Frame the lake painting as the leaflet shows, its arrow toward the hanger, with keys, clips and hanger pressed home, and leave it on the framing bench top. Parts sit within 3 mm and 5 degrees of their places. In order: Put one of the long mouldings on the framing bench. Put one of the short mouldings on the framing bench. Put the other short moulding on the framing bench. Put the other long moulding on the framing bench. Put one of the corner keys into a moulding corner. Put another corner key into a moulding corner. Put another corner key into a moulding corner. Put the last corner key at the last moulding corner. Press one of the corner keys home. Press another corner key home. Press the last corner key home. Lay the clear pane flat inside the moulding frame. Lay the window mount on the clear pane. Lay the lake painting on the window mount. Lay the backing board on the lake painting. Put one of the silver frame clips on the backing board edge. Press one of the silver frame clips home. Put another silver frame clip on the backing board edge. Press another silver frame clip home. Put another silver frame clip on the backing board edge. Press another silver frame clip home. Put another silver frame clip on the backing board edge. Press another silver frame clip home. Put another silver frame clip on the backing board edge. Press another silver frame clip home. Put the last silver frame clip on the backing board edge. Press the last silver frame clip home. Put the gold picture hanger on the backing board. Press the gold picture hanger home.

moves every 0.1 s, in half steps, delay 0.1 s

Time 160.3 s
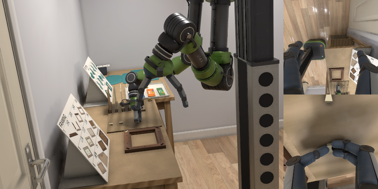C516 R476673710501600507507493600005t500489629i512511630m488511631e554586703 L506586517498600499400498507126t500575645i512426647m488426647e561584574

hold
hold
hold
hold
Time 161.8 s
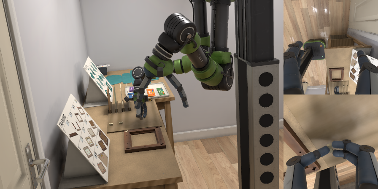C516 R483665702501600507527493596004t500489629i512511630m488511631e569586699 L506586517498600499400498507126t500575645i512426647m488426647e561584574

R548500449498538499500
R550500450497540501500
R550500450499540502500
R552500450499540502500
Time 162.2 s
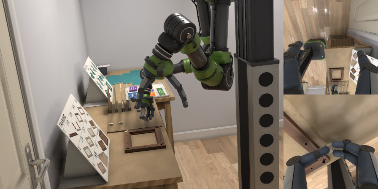C516 R491665693503600506548493588004t500489629i512511630m488511631e580585699 L506586517498600499400498507126t500575645i512426647m488426647e561584574

R550502450500538500500
R546506454500534500500
R538512462499528502500
R526520476499520502500
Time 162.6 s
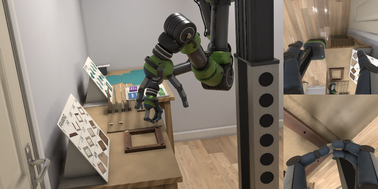C516 R499666685504600506566493575004t500489629i512511630m488511631e589583702 L506586517498600499400498507126t500575645i512426647m488426647e561584574

R514524487
R506518496
hold
hold
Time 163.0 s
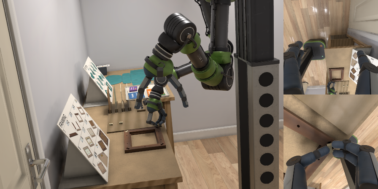C516 R502669681504600505572493569004t500489629i512511630m488511631e591582705 L506586517498600499400498507126t500575645i512426647m488426647e561584574

R502500501
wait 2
R500500500
R500502500503500503500
R500502500506500507500
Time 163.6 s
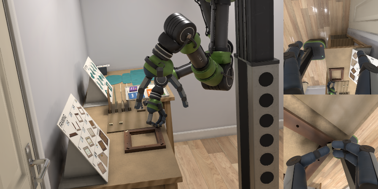C516 R502669681504600505572494569004t500489629i512511630m488511631e591582705 L506586517498600499400498507126t500575645i512426647m488426647e561584574

R501502498507498509500
R503502499507498509500
R503502499506500507500
R502502501
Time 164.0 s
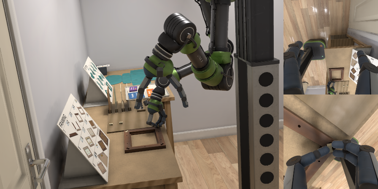C516 R502670681500600509572494569004t500489629i512511630m488511631e592582706 L506586517498600499400498507126t500575645i512426647m488426647e561584574

R502502501
R502502501
R502504501
hold
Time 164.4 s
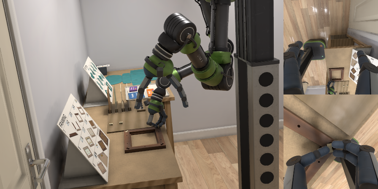C516 R502670681499599510572494569004t500489629i512511630m488511631e592582707 L506586517498600499400498507126t500575645i512426647m488426647e561584574

hold
R502502501t500502500i500497499m500497499
hold
R502502501
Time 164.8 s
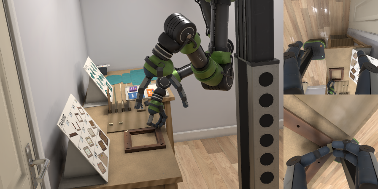C516 R502671681499599510572494569004t500489630i512510630m488511631e592582707 L506586517498600499400498507126t500575645i512426647m488426647e561584574

R502504501
hold
R502500501
hold
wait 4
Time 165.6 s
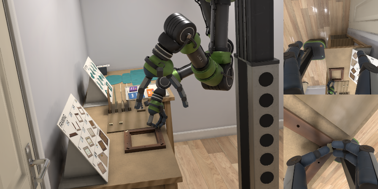C516 R502671681499599510572494569004t500489630i512510631m488511631e592582707 L506586517498600499400498507126t500575645i512426647m488426647e561584574

R501500503
hold
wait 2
R501500503501500503500
hold
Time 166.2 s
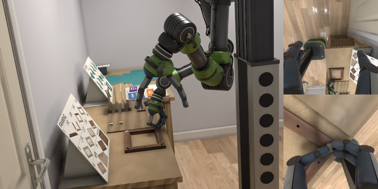C516 R502671681498599510572494569004t500489630i512510631m488511631e592582707 L506586517498600499400498507126t500575645i512426647m488426647e561584574

R503500503
hold
hold
R503500503499498497500
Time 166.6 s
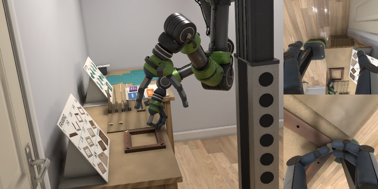C516 R502671681498599510572495569004t500489630i512510631m488511631e593582707 L506586517498600499400498507126t500575645i512426647m488426647e561584574

hold
R501500503497500497500
R501500503497500497500
R501500503497500497500
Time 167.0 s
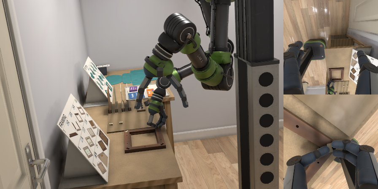C516 R502671682499600510572494569004t500489630i512510631m488510631e592582707 L506586517498600499400498507126t500575645i512426647m488426647e561584574

R501500503497500497500
R501500503495500496500
R501500503495500496500
R501500503495500496500
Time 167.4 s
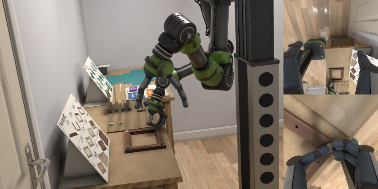C516 R502671682501600507572494570004t500489630i512510631m488510631e592582706 L506586517498600499400498507126t500575645i512426647m488426647e561584574

R501500503497500497500
R499500502497500497500
R500500500497500497500
hold
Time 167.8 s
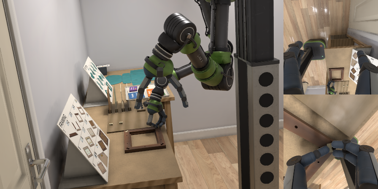C516 R502671682503600506572494570004t500489630i512510631m488510631e591582705 L506586517498600499400498507126t500575645i512426647m488426647e561584574

hold
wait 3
Rt500501499i500499499m500499499
Rt500500499i500499500m500499500
Rt500498500i500502500m500502500
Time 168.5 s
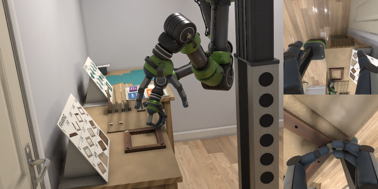C516 R502671682504600505572494570004t500489630i512510631m488511631e590582705 L506586517498600499400498507126t500575645i512426647m488426647e561584574

R501500503t500497500i500503500m500503500
Rt500496500i500505500m500504500
Rt500494500i500505500m500505500
Rt500494500i500504500
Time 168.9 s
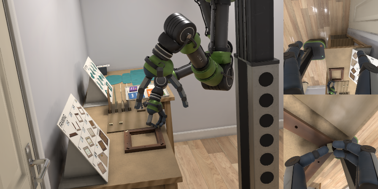C516 R502671682504600505572494570010t500486629i512513631m488513631e590582705 L506586517498600499400498507126t500575645i512426647m488426647e561584574

Rt500495500
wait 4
R502498501t500500501
R502496501
R502490501
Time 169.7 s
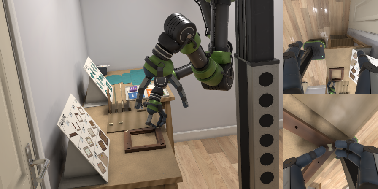C516 R502671682504600505572494570019t500480629i512517631m488517631e591582705 L506586517498600499400498507126t500575645i512426647m488426647e561584574

R502486501t500501500
R502482501
R502482501
R502486501t500501500
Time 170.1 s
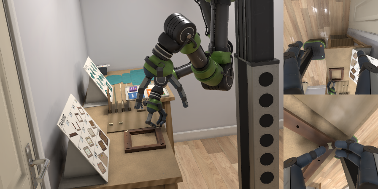C516 R502669682504600505572494570019t500481630i512517631m488517631e591582705 L506586517498600499400498507126t500575645i512426647m488426647e561584574

hold
hold
hold
hold
R486490512500494500500
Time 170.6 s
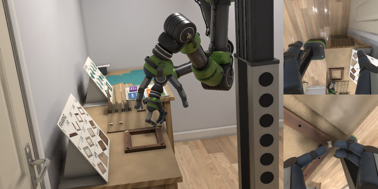C516 R502667682504600505572494570018t500482630i512517631m488517631e592582705 L506586517498600499400498507126t500575645i512426647m488426647e561584574

R469480521500488500500
R443472536500480500500
R426474546500472500500
R415482555500468500500
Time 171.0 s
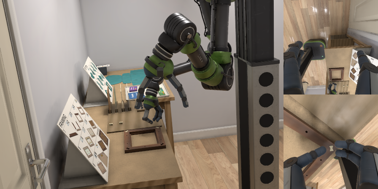C516 R496664685504600505566494574018t500482630i512517631m488517631e589583703 L506586517498600499400498507126t500575645i512426647m488426647e561584574

R409490559500466500500
R408494561500464500500
R408496563500464500500
R410496562500464500500
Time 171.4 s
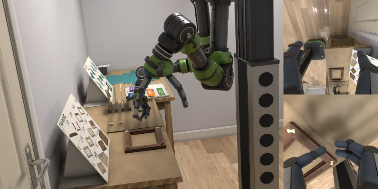C516 R481663695503600506551494586018t500482630i512517631m488517631e574586699 L506586517498600499400498507126t500575645i512426647m488426647e561584574

R410498562502464501500
R408502561502464501500
R408506561502466501500
R417512556501470498500
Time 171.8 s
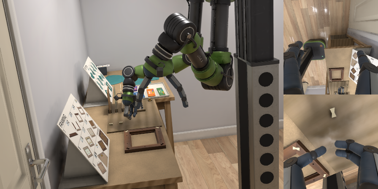C516 R464663706501600507530493595018t500482630i512517631m488517631e550585703 L506586517498600499400498507126t500575645i512426647m488426647e561584574

R429518548501474498500
R447518536500480500500
R463516525500486500500
hold
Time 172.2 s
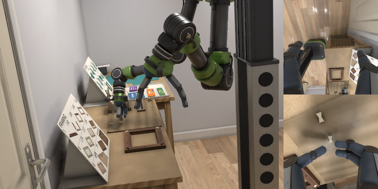C516 R454666713501600507517493598018t500482630i512517631m488517631e536582707 L506586517498600499400498507126t500575645i512426647m488426647e561584574

R492504508500496500500
hold
hold
hold
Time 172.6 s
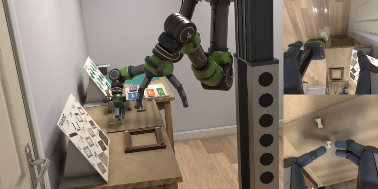C516 R453667714501600507515493599018t500482630i512517631m488517631e533581708 L506586517498600499400498507126t500575645i512426647m488426647e561584574

hold
R500500500
R501504498
R501508498501502503500
R503512497
R503512497499504502500
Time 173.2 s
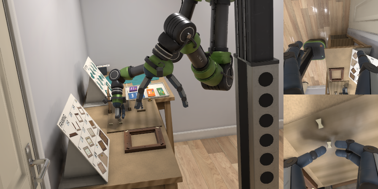C516 R452668714501600507516493599018t500482630i512517631m488517631e533581708 L506586517498600499400498507126t500575645i512426647m488426647e561584574

R503512497500504500500
R503512499
R502514501500502500500
R502512501
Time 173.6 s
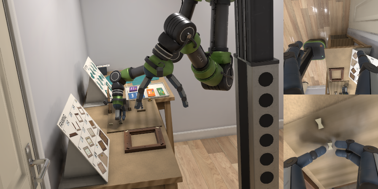C516 R453670713501600507518493598018t500482630i512517631m488517631e533581708 L506586517498600499400498507126t500575645i512426647m488426647e561584574

R502510501
R502508501
hold
R500502500
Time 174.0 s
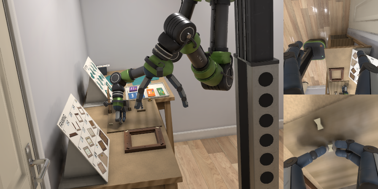C516 R453672713501600507518493598018t500482630i512517631m488517631e532580708 L506586517498600499400498507126t500575645i512426647m488426647e561584574

hold
hold
hold
Rt500505500i500495500m500494500
hold
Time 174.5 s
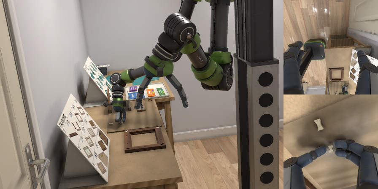C516 R453673713501600507518493598018t500482630i512517631m488517631e532580708 L506586517498600499400498507126t500575645i512426647m488426647e561584574

Rt500505500i500495500
Rt500505500i500495500m500494500
Rt500505500i500495500m500494500
Rt500500499i500498500m500499500
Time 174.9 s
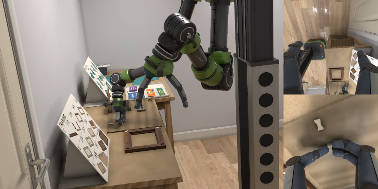C516 R453672713501600507518493598005t500488630i512511631m488510631e532580708 L506586517498600499400498507126t500575645i512426647m488426647e561584574

Rt500502498i500499499m500499498
Rt500503497i500499498m500498497
Rt500504498i500498498
Ri500498499m500498499
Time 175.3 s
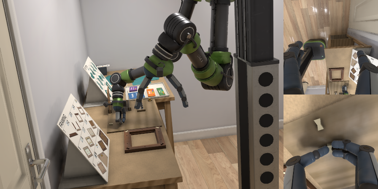C516 R453673713501600507518493598005t500488629i512510630m488510630e532580708 L506586517498600499400498507126t500575645i512426647m488426647e561584574

hold
hold
hold
hold
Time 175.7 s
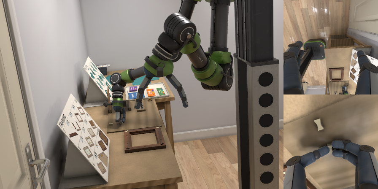C516 R453672713501600507518493598004t500489629i512510631m488510631e532580708 L506586517498600499400498507126t500575645i512426647m488426647e561584574

hold
hold
R504478502
R503460497500502500500
R507450473500506500500
